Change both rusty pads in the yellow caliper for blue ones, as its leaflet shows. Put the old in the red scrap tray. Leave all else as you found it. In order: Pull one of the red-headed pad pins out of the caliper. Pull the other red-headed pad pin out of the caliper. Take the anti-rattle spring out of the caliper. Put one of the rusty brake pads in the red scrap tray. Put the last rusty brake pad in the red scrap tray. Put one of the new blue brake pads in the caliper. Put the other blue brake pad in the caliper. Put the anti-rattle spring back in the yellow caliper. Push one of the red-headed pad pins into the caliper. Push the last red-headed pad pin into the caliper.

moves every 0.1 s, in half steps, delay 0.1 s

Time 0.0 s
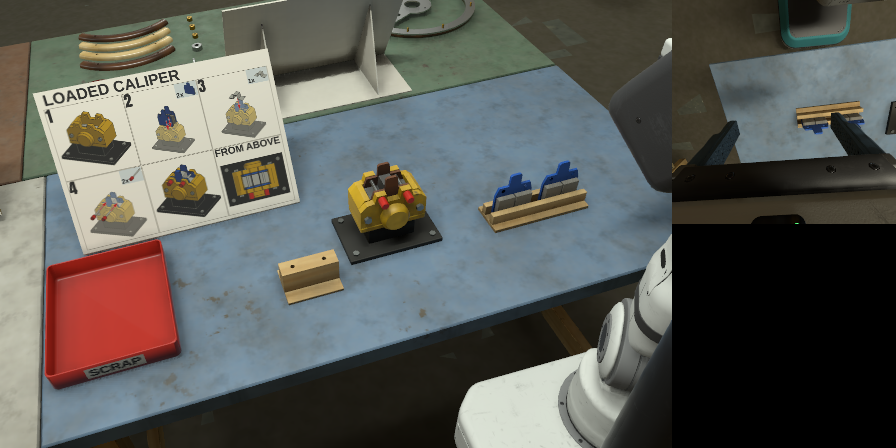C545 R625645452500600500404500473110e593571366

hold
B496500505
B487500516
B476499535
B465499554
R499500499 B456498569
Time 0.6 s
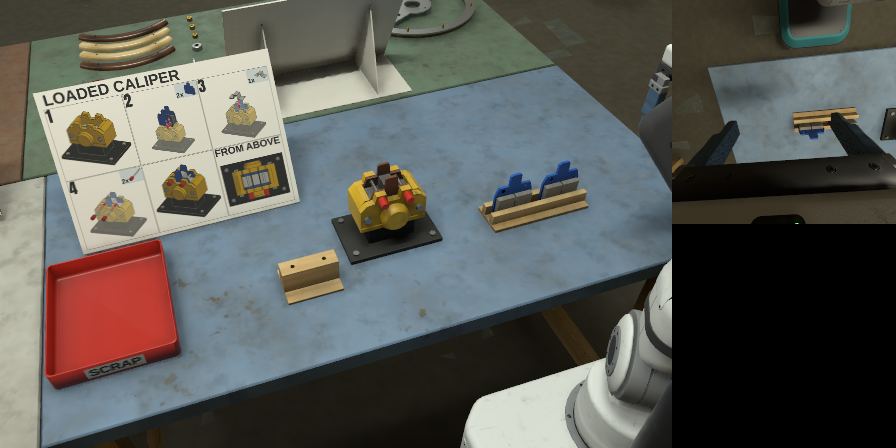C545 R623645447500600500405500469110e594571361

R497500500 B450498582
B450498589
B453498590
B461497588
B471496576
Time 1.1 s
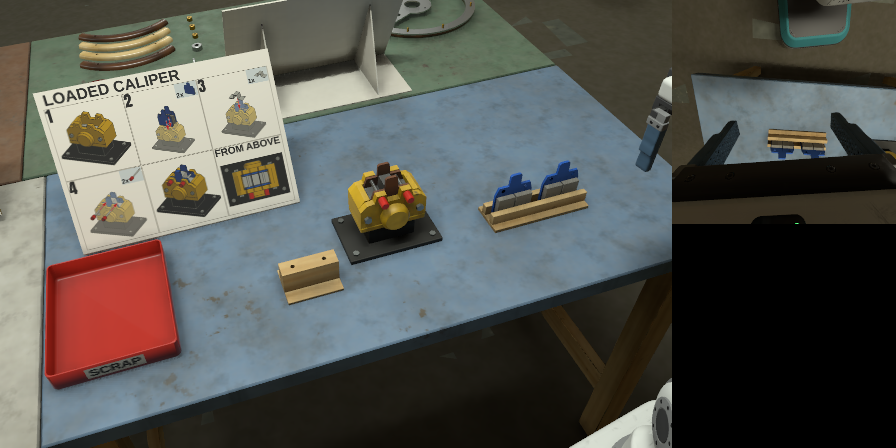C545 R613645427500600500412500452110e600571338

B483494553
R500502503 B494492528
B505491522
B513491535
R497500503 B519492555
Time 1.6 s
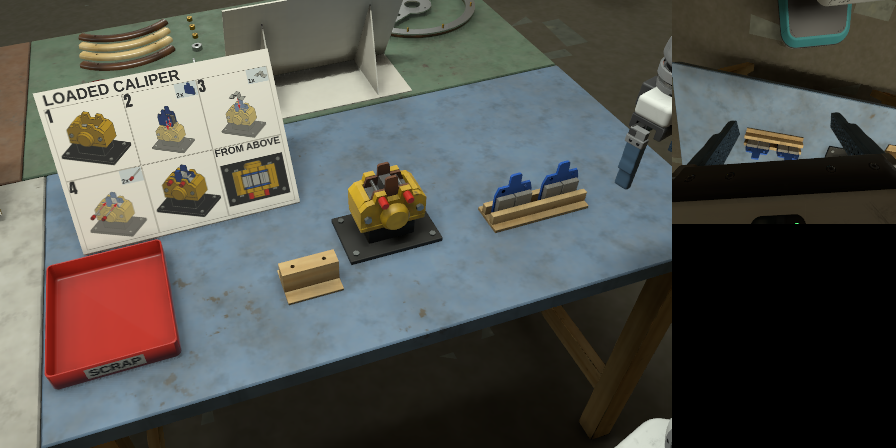C545 R602645422500600500418500443110e601571330

B525493579
R497500500 B530495600
B534496616
R497500500500498500500 B535498627
B535500632
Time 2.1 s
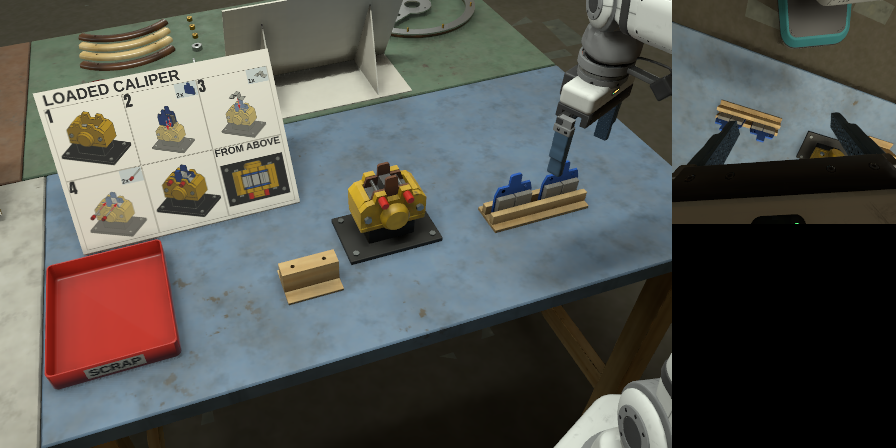C545 R577645431500600500427500431110e590571339

B533501631
B531503623
B526505605
B520506587
B513508561
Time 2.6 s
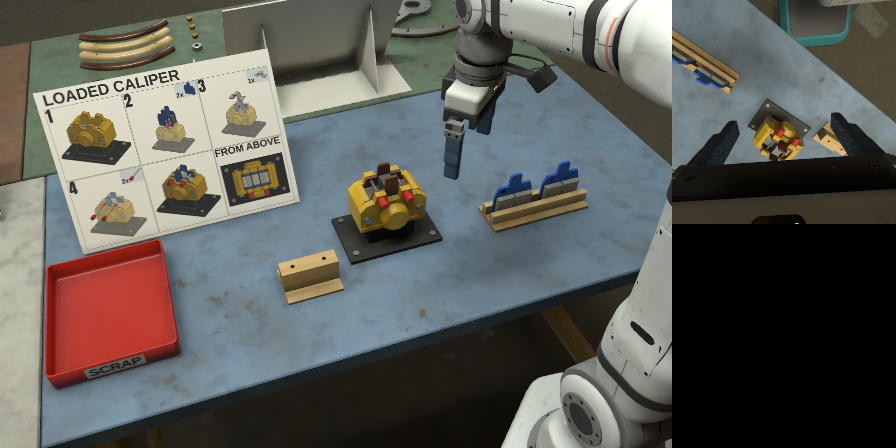C545 R537645432500600500450500413110e576571348

B506510534
R503500500500502500500
hold
R504500501
hold
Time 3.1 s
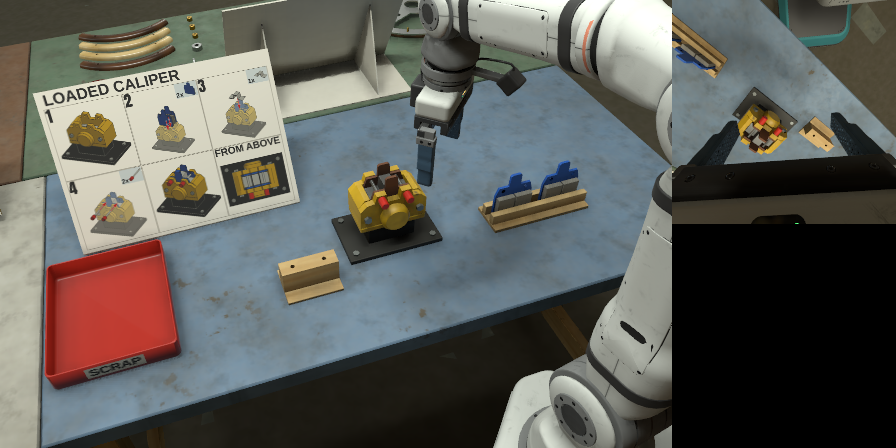C545 R530645430500600500456500410110e572571349

hold
hold
hold
R499500501500500500460 B500500500
R499504504500506500460
R497512508500512500460
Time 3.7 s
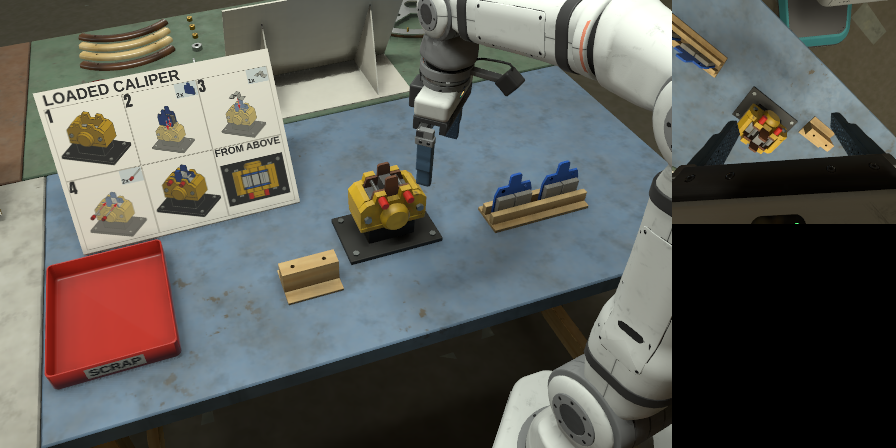C545 R529645430500600500456500410110e572571349

R494524517500522500460
R492536525500534500460
R489550537500548500460
R485558547500556500460
R482562550500560500460
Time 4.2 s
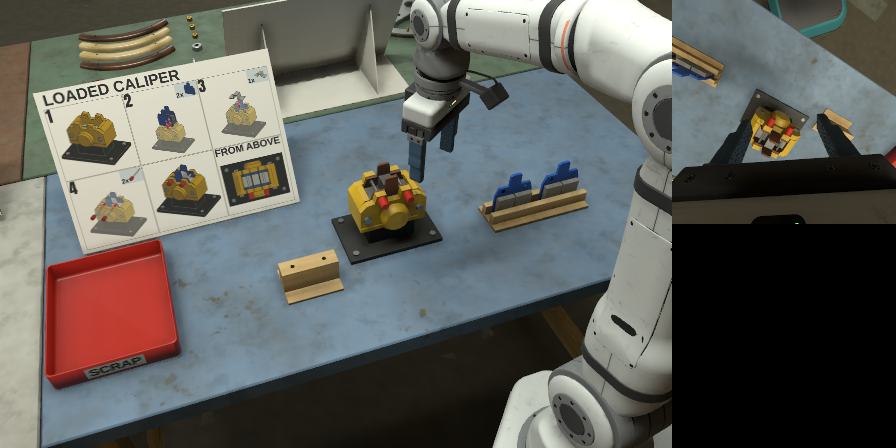C545 R528652436500600500435500424072e569571355

R482562550500560500463
R485554541501554501500
R489542534501544501500
R493528521500528500500
R494518514500516500500
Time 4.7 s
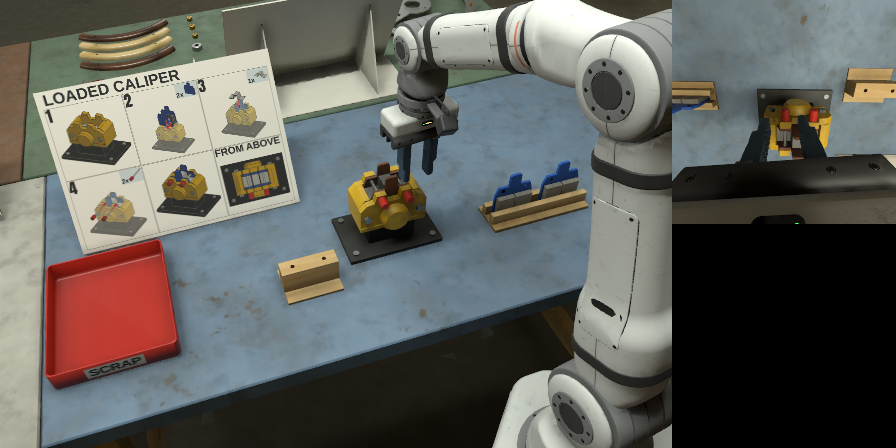C545 R523666447500600500407500463027e562574369

R499508507501508499500
hold
hold
hold
R500512500
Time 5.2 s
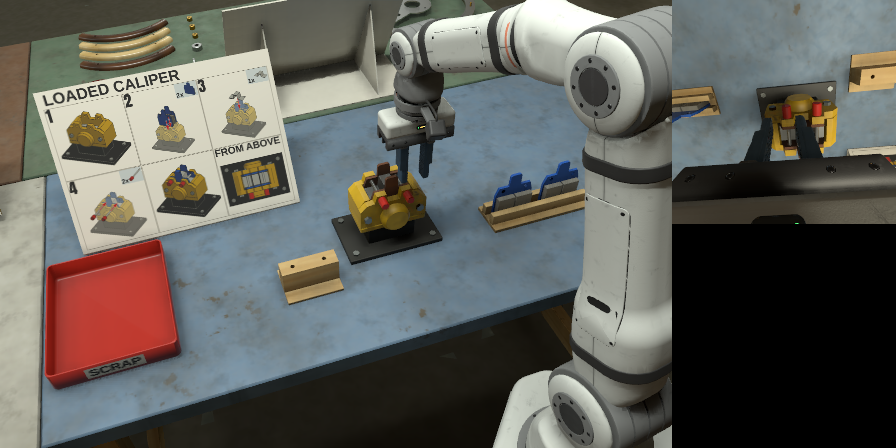C545 R523669449501600500405501470026e561575372

R499526499
R497546500
R496558499500498500500
R496552499
R497536500
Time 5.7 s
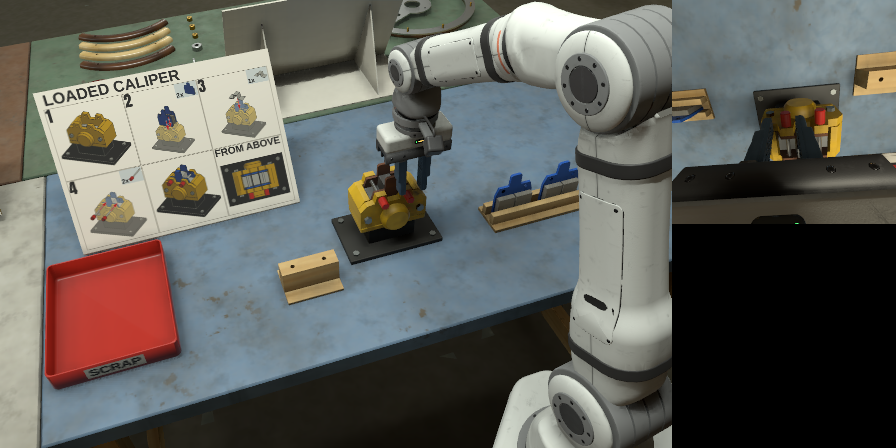C545 R522677449501600500405501470026e559576375

R500518500
hold
hold
R499498499500500500474
hold
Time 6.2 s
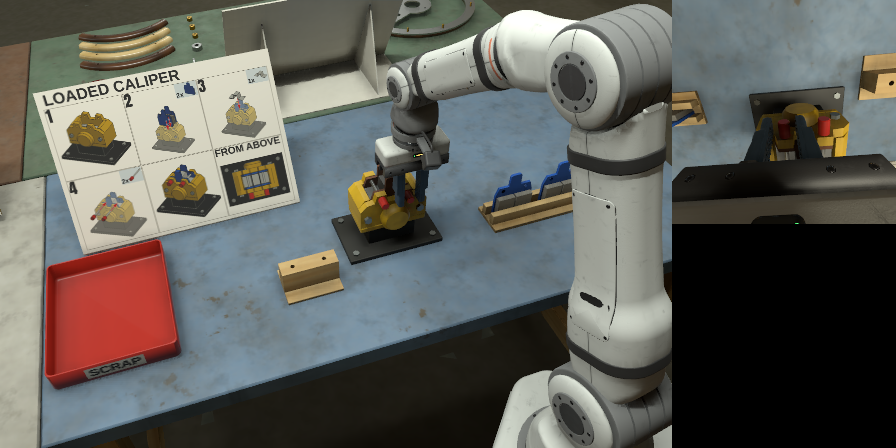C545 R522682449501600500405501469026e558577377

R500500500
hold
hold
hold
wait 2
R504500487
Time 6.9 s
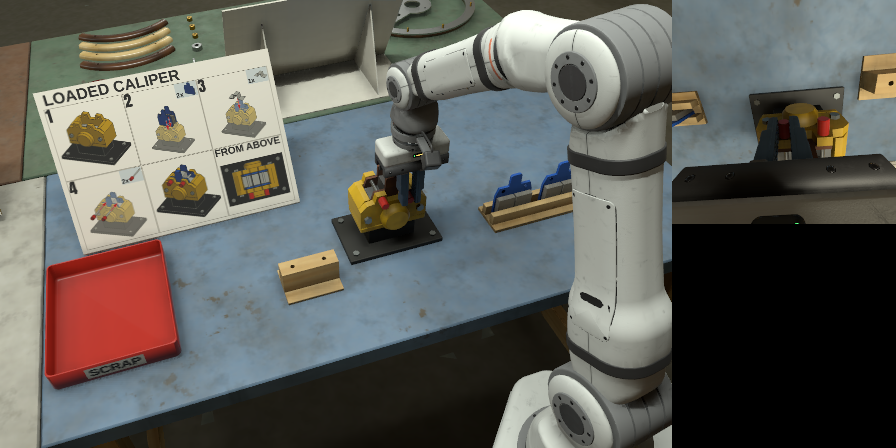C545 R522682449501600500405501469012e558577377

R508498475
R515498453
R520498438
R524498422
R525498412497500500500
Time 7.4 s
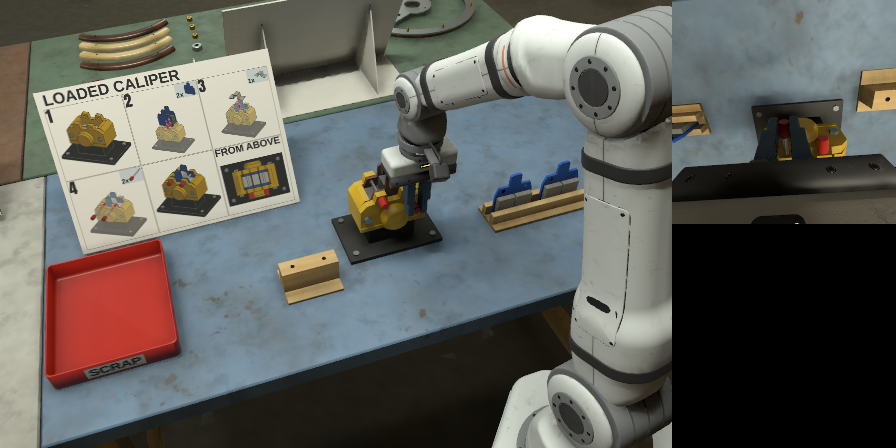C545 R525682441500600501405501469012e561575371

R527502414
R522512429
R520538449496500499500
R515566467493500499500
R511588489492500497500
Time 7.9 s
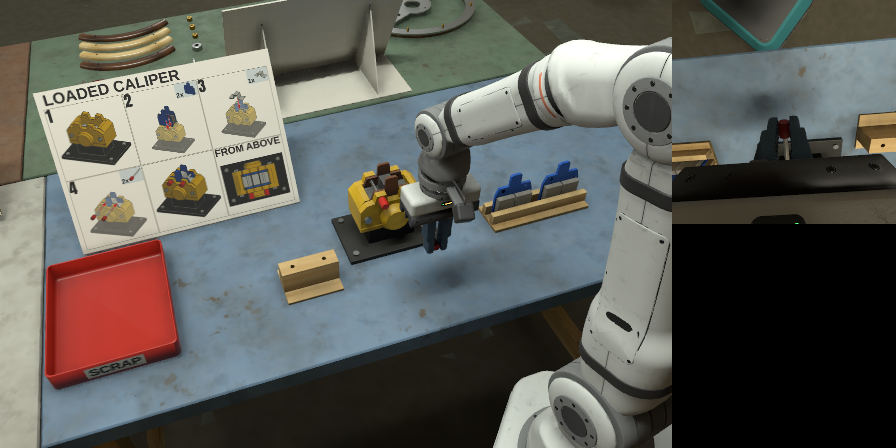C545 R531687423501600499405500469012e567572358

R507594499493500499500
R504582501496500499500
R503564500
R501540499
R500524500
